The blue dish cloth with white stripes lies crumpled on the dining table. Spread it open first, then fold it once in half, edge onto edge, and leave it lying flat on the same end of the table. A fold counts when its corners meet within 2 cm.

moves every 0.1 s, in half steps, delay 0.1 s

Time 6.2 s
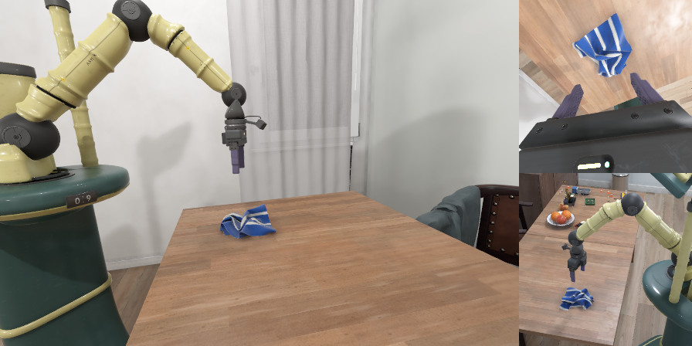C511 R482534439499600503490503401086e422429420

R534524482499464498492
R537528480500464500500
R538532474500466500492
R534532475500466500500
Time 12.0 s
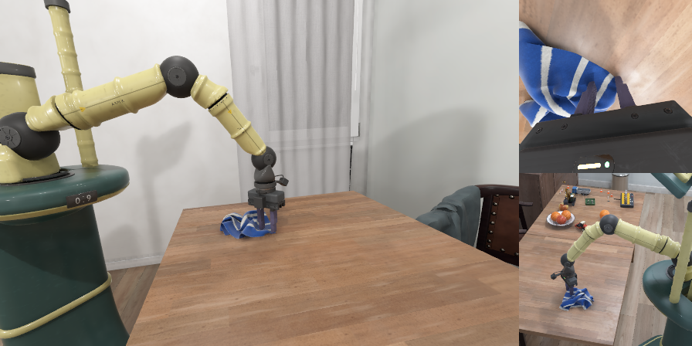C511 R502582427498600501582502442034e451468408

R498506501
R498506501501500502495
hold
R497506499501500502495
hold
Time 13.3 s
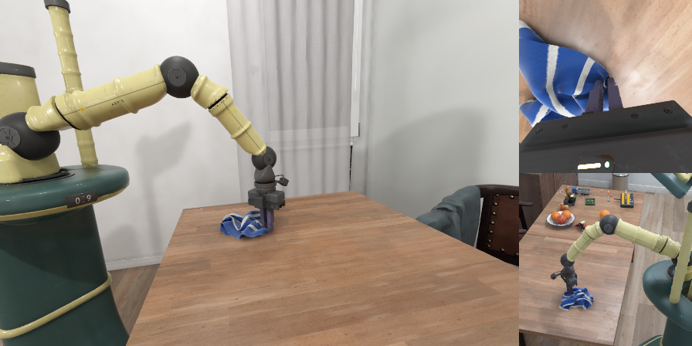C511 R502582427498600501582502442010e451468407

R498506501500500500495
hold
hold
hold
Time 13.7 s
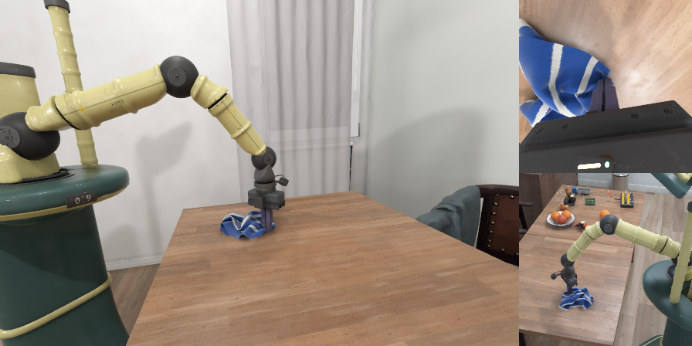C511 R502582427498600501582502442002e451468407

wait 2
R497490499
R496472501
R495458503
R495452503
R493452504499500503500
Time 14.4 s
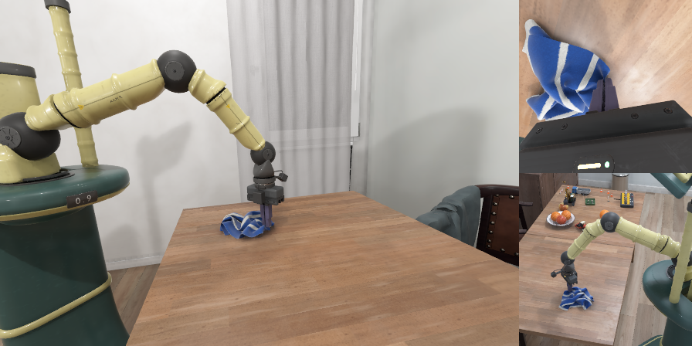C511 R501577427498600501582502442002e449464407

R492448503
R492446503
R491444504
R488444503
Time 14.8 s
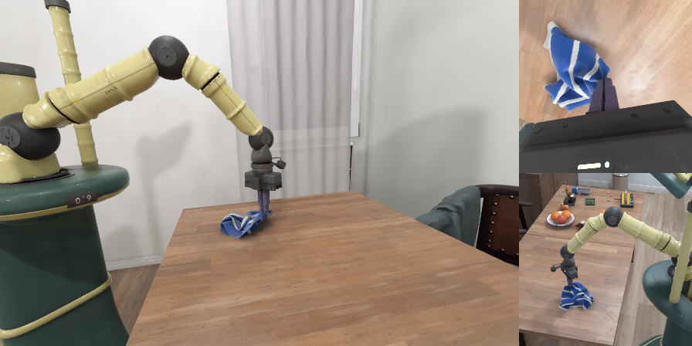C511 R500567428497600501582503442002e446456407

R486442505
R485438506
R483436507
R482436510
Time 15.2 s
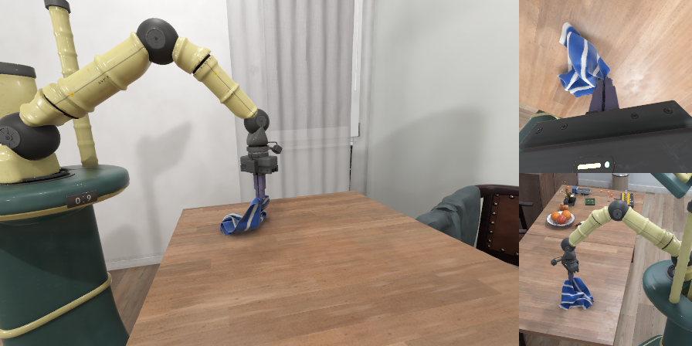C511 R497555429497600501582503442002e440446406

R479436512
R476436511
R475436510
R472436509
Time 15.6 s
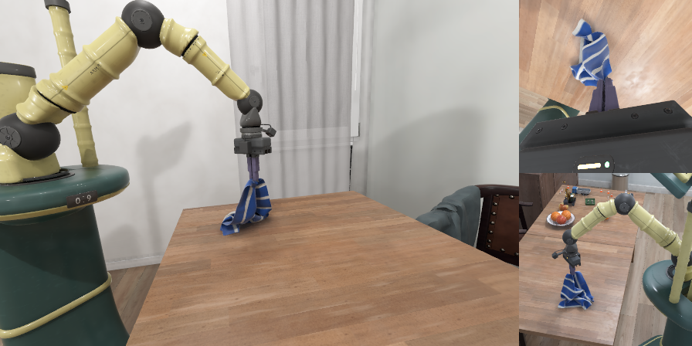C511 R493539432497600501582503442002e433437406

R472436512
R470436513
R469436514
R469436514
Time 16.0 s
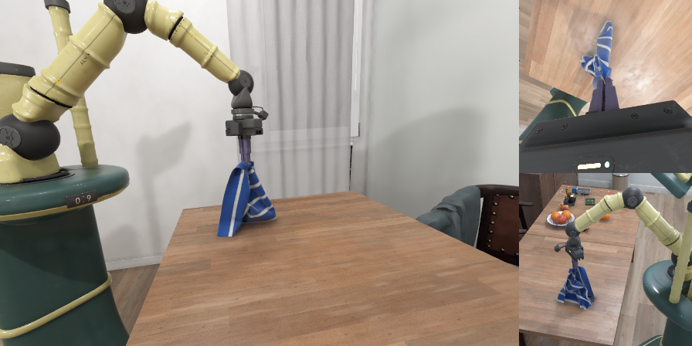C511 R487527434497600501582503442002e425428406

R470438513
R470440513
R469442514
R470442516
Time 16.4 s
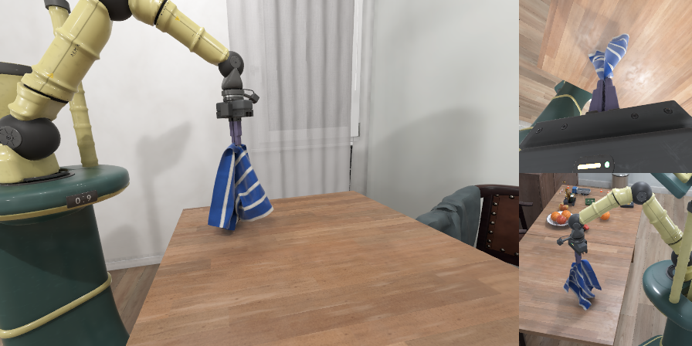C511 R481513437497600501582503442002e416421406

R471442515
R471444515
R471448515
R471450515
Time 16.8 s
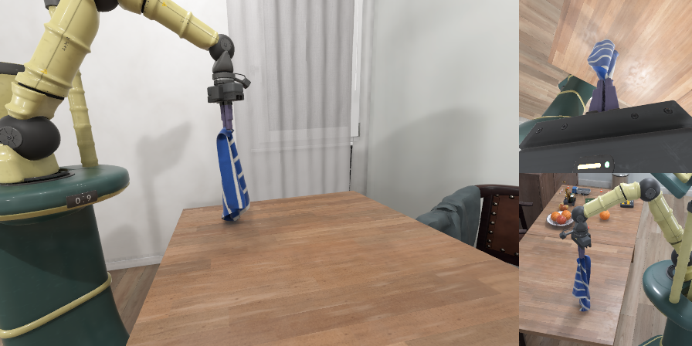C511 R474501440497600501582503442002e408415406

R471452515
R471454515
R470458513
R473460514
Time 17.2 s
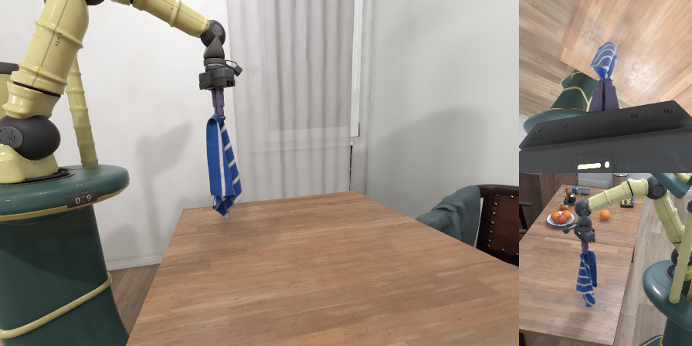C511 R467489444497600501582503442002e401412406

R475462512
R476464511
R478470510
R487482506
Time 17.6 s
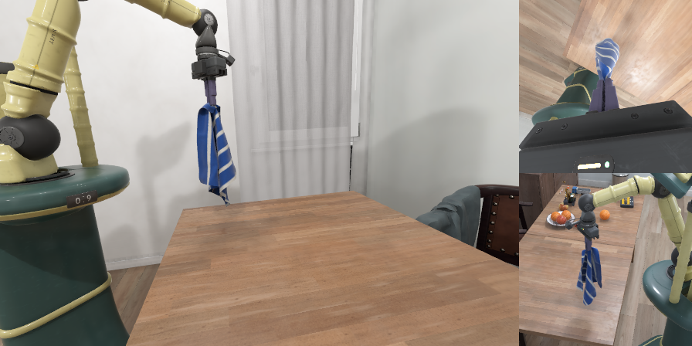C511 R462480447497600501582503442002e396409406

hold
R500500500
hold
hold
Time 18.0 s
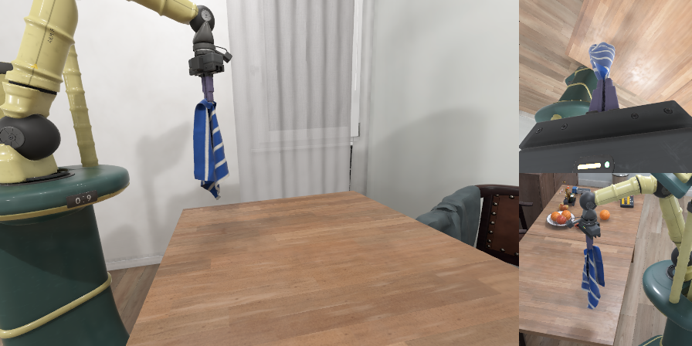C511 R460478448497600501582503442002e394409406

hold
hold
hold
hold
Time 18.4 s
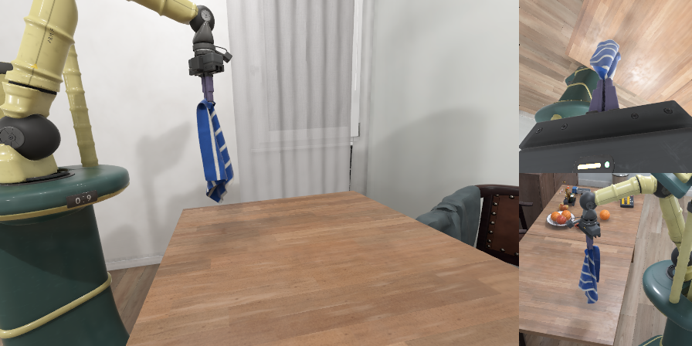C511 R460478448497600501582503442002e394409406

hold
hold
hold
hold
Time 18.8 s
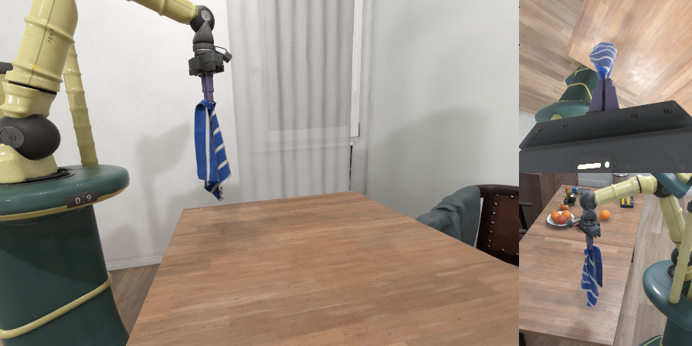C511 R460478448497600501582503442002e394409406

hold
hold
hold
hold
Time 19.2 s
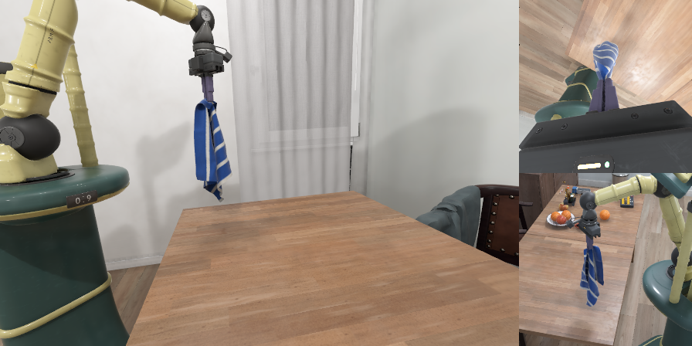C511 R460478448497600501582503442002e394409406

hold
hold
hold
hold
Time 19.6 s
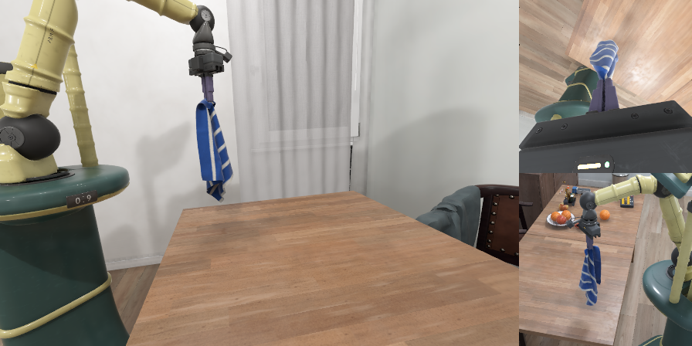C511 R460478448497600501582503442002e394409406

hold
hold
hold
hold
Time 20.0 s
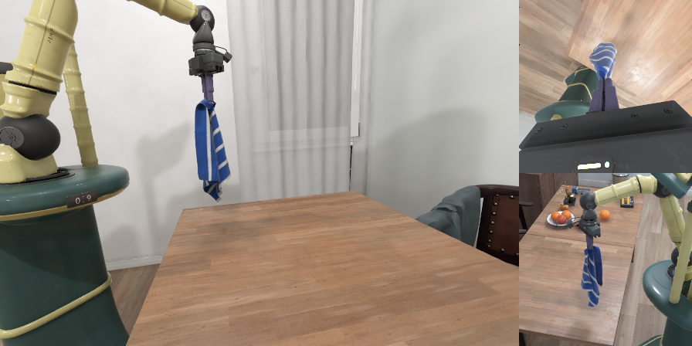C511 R460478448497600501582503442002e394409406

hold
hold
hold
hold
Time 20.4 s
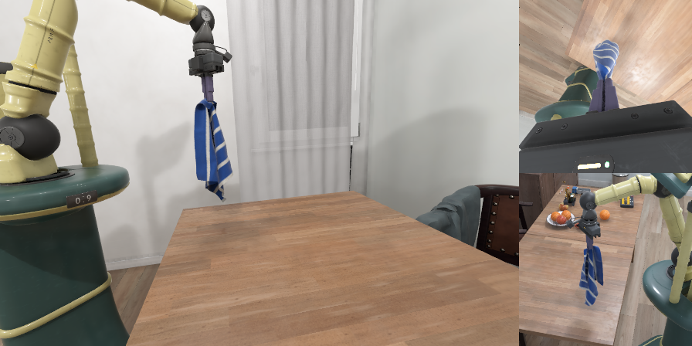C511 R460478448497600501582503442002e394409406

hold
hold
hold
hold
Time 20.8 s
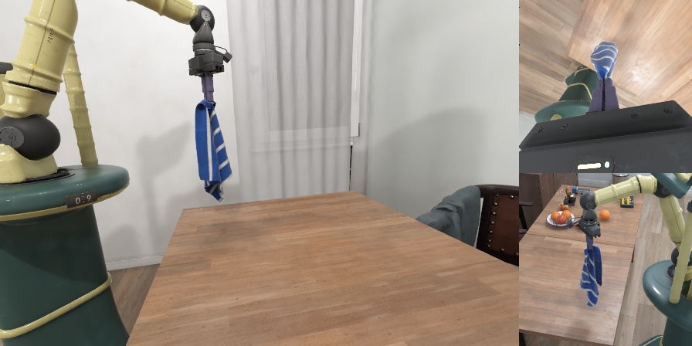C511 R460478448497600501582503442002e394409406

hold
hold
hold
hold
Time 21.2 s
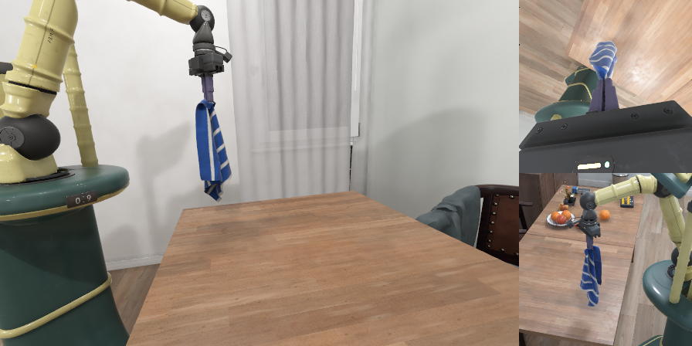C511 R460478448497600501582503442002e394409406

hold
hold
hold
hold
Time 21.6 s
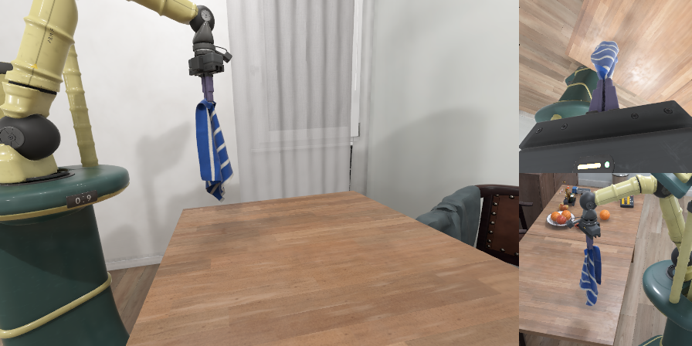C511 R460478448497600501582503442002e394409406

hold
hold
hold
hold
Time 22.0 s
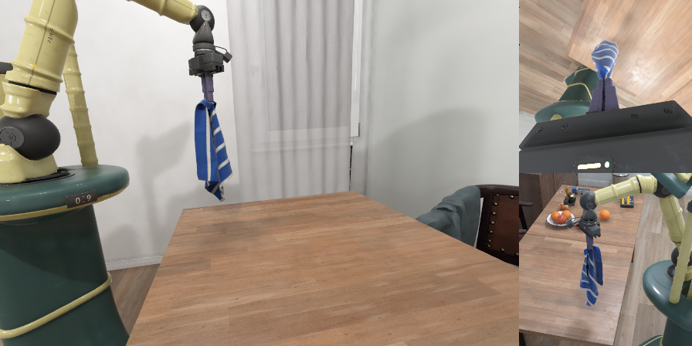C511 R460478448497600501582503442002e394409406

hold
hold
hold
hold
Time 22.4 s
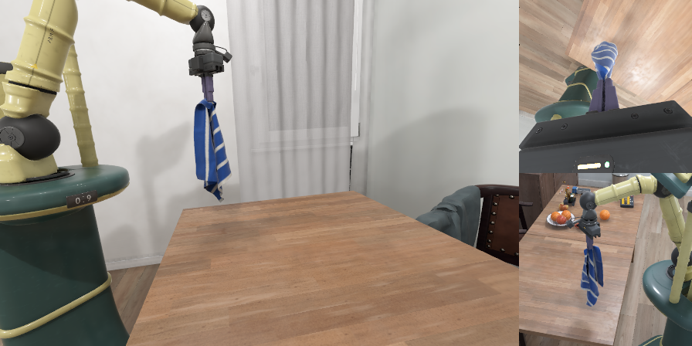C511 R460478448497600501582503442002e394409406

hold
hold
hold
hold
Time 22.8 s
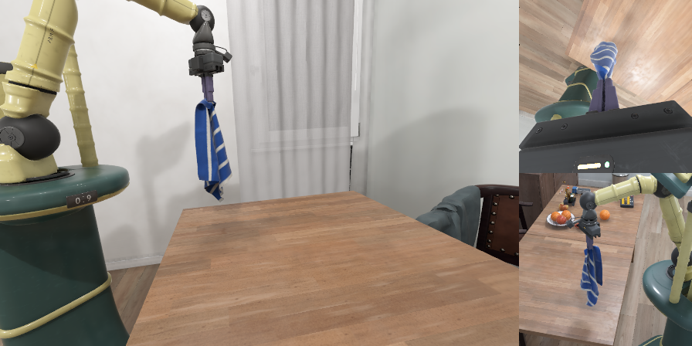C511 R460478448497600501582503442002e394409406

hold
hold
hold
hold
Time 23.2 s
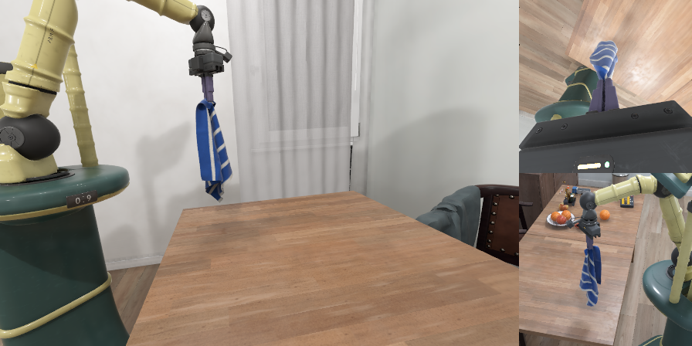C511 R460478448497600501582503442002e394409406

hold
hold
hold
hold
hold
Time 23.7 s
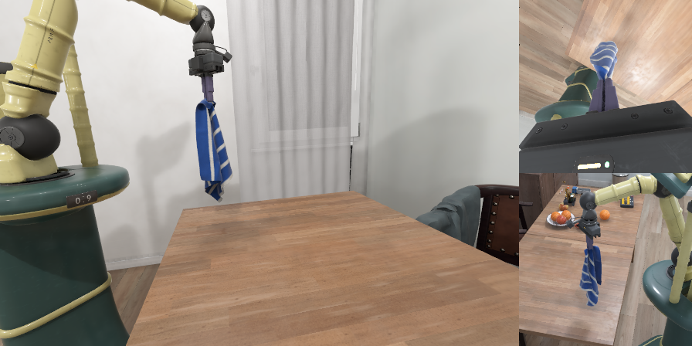C511 R460478448497600501582503442002e394409406

hold
hold
hold
hold
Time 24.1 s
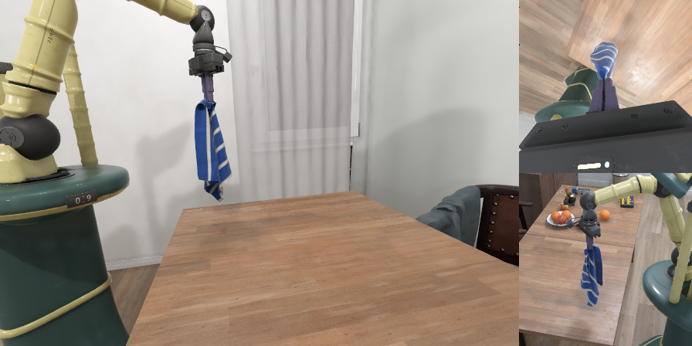C511 R460478448497600501582503442002e394409406

hold
hold
hold
hold
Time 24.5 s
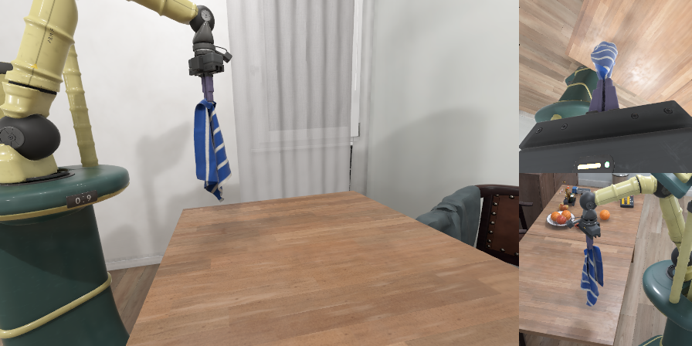C511 R460478448497600501582503442002e394409406

hold
hold
hold
hold
hold
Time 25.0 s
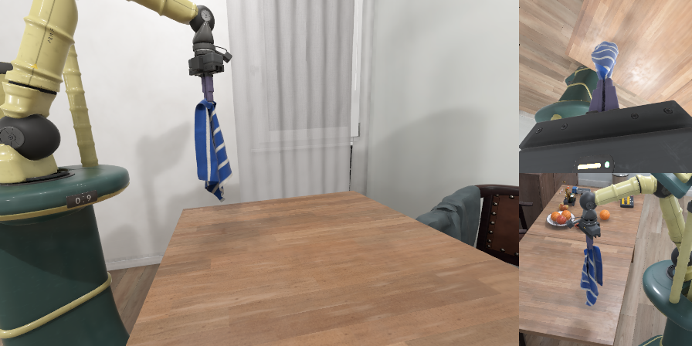C511 R460478448497600501582503442002e394409406

hold
hold
hold
hold
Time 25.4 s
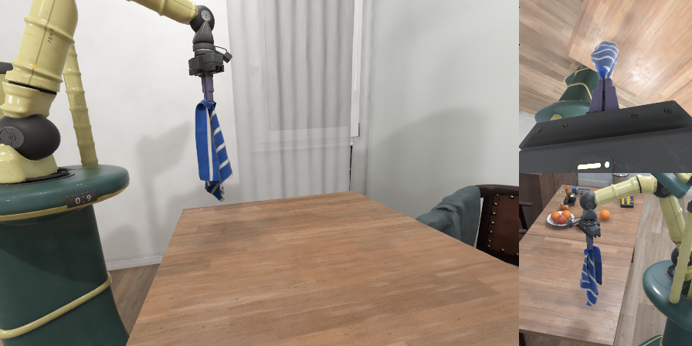C511 R460478448497600501582503442002e394409406

hold
hold
hold
hold
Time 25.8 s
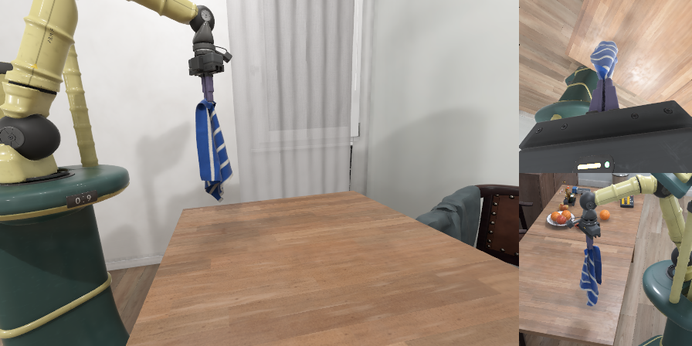C511 R460478448497600501582503442002e394409406

hold
hold
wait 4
R495514496
R489530491
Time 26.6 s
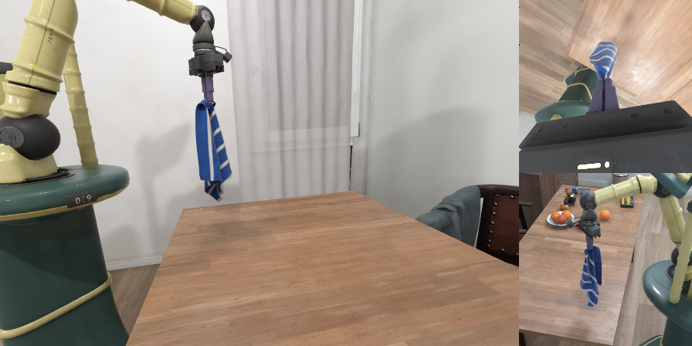C511 R460478448497600501582503442002e394409406

R487536487
R487536487
R489538488
R490540490
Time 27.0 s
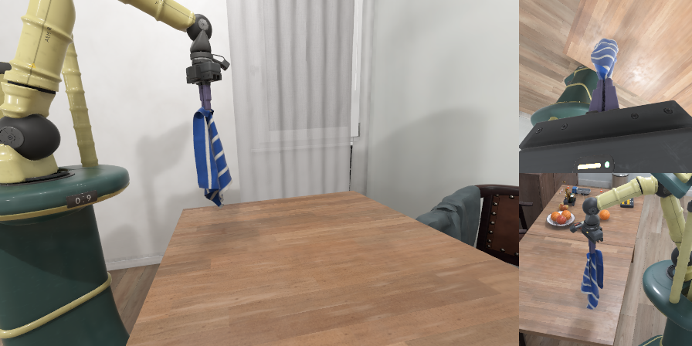C511 R458485446497600501582503442002e393408405

R490540490
R492540488
R495540489
R499542491
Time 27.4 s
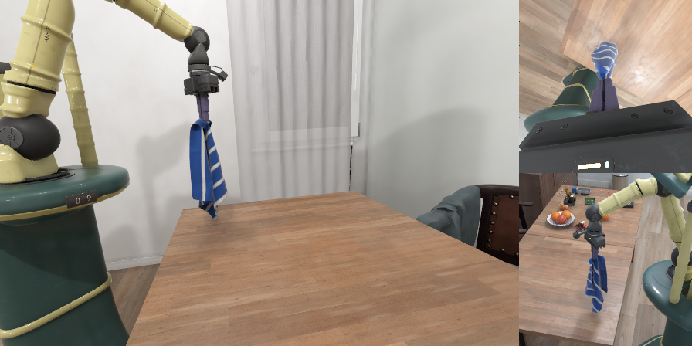C511 R456494443497600501582503442002e393408405

R503542491
R509540489
R516540484
R523542480
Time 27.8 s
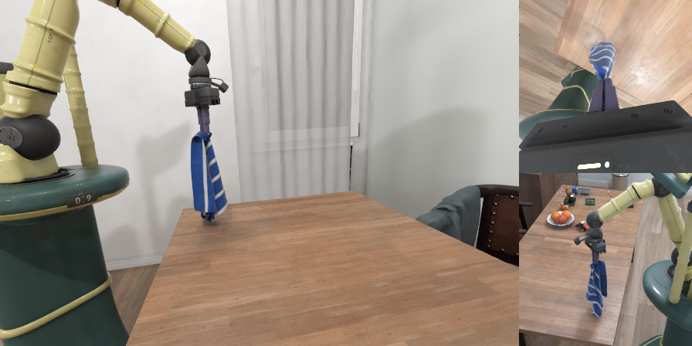C511 R456504441497600501582503442002e397410405

R528542476
R531540474
R534542472
R539542469
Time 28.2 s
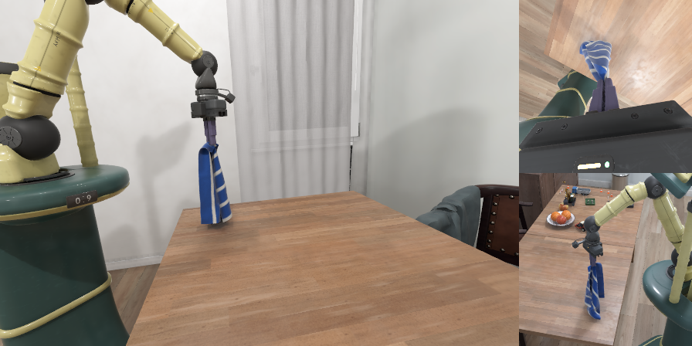C511 R462513436497600501582503442002e404413404

R542542466
R545542467
R545544467e542528498
R545544467
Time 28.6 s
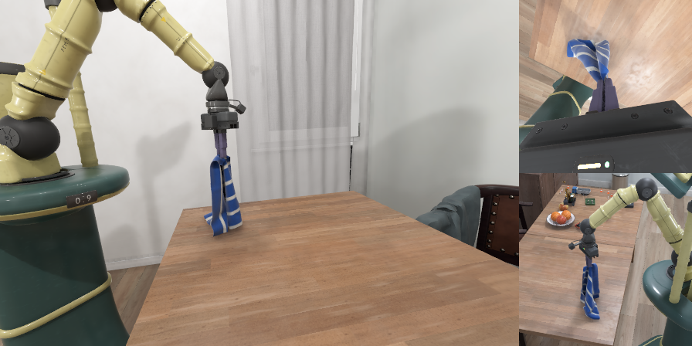C511 R471522429496600501582504442002e414419402

R544544468
R544542465
R541542467
R539544471
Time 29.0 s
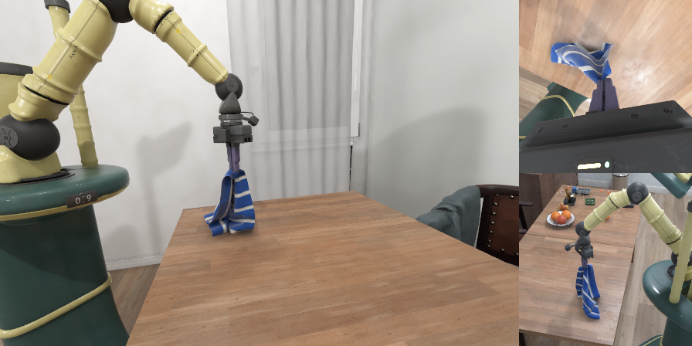C511 R481532421497600501582503442002e423426400

R535544474
R534546472
R534544472
R532544473
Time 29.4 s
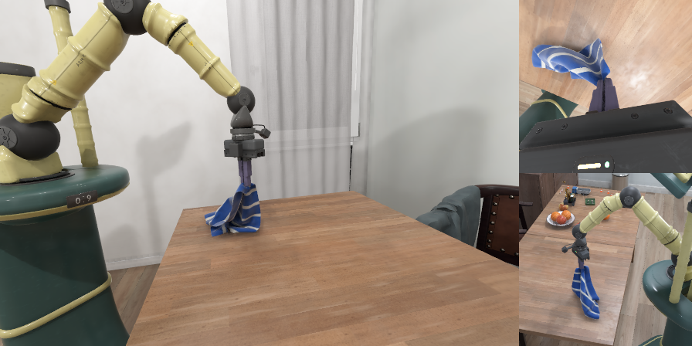C511 R488542415497600501582503442002e432434397

R532542473
R532542473
R534542475
R532542476
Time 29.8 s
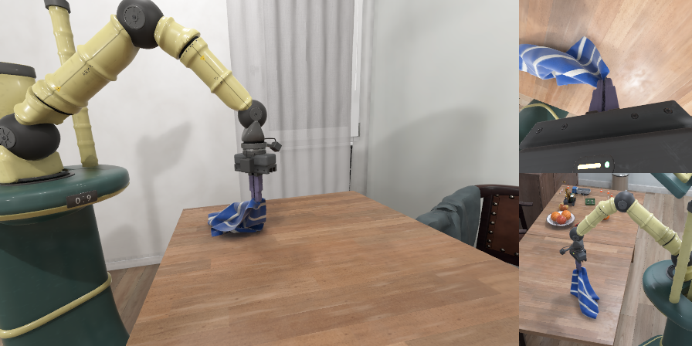C511 R496552408496600501582503442002e439443394

R531540474
R531540474
R530538477
R530538477
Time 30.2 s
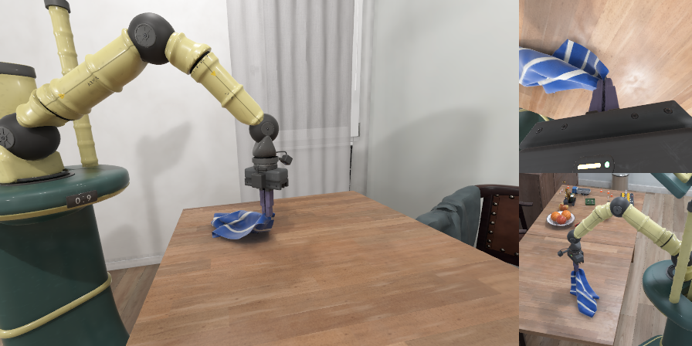C511 R502561403497600501582503442002e445452391

R530536477
R530534477
R530534477
R529532478
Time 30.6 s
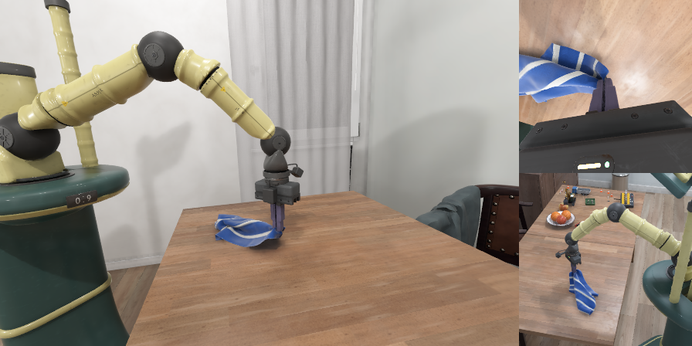C511 R509569398497600501582503442002e449462388

R527530479
R525526480
R525524480
R524524481
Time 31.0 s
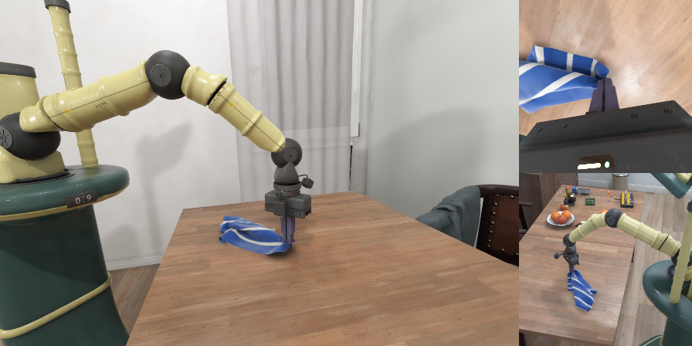C511 R514575393496600501582503442002e452472386

R522524483
R520520487
R512510492
R505502497
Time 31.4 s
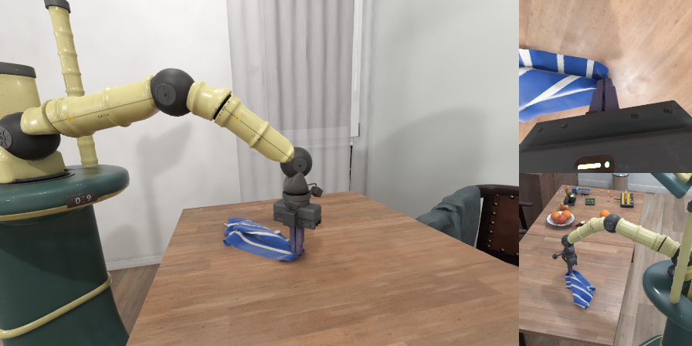C511 R520581389496600501582503442002e454481384

hold
hold
R500500500500500500515
R498498501500500500528
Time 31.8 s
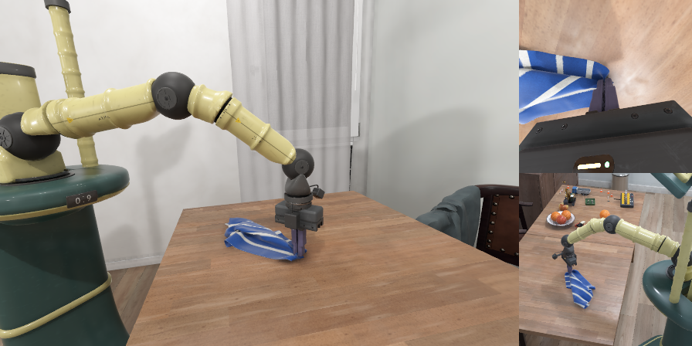C511 R520581388497600501582503442002e455482384

R498494501
R500490500500500500517
R500482500
R498470501500500500504
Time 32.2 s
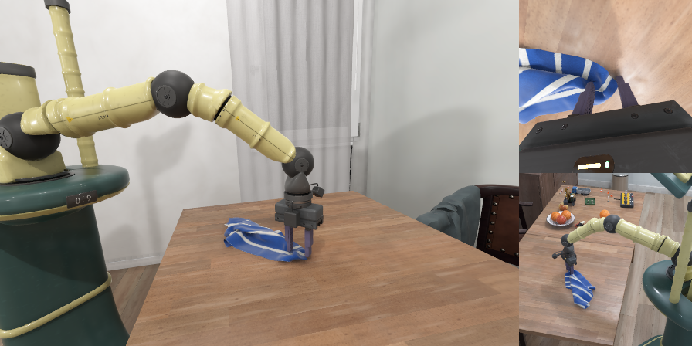C511 R520580388497600501582503442040e454481384

R492446498
R486434497
R489454498
R496484501
